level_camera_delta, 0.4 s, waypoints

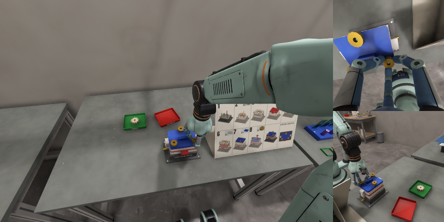R 122 492 325, 0 100 -1, 82 0 -57, 23, tips 0 -19 146, 17 10 146, -17 10 146. Base. Camera 619, 0 70 71, 100 0 0

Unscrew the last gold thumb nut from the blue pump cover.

R500500500500399501484t500515493i481488490m518490490 B500500500
